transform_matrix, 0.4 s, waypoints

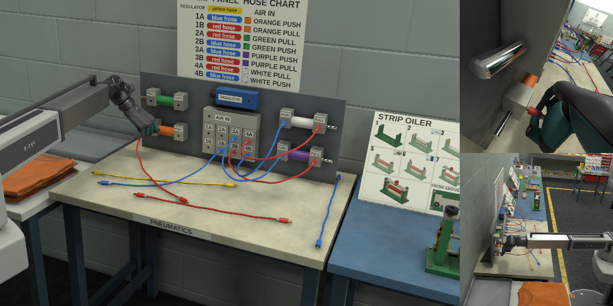R 862 142 82, 31 12 -94, 12 -99 -8, 0, tips 19 36 104, 19 58 103, 7 32 70, -8 29 63, -17 31 56. Base. Camera -456 -975 719, 80 46 -38, 51 -86 4
matrix: 0.944 0.120 0.309 0.862 0.087 -0.989 0.119 0.142 0.319 -0.085 -0.944 0.082; gripper: 0.000; thumb: 0.019 0.036 0.104; index: 0.019 0.058 0.103; middle: 0.007 0.032 0.070; ring: -0.008 0.029 0.063; little: -0.017 0.031 0.056
base: 0.000 0.000 0.000

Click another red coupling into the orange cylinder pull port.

matrix: 0.944 0.121 0.306 0.868 0.089 -0.989 0.119 0.143 0.317 -0.085 -0.944 0.082; thumb: 0.024 0.063 0.084; index: 0.025 0.035 0.084; ring: -0.008 0.028 0.063; little: -0.016 0.031 0.057
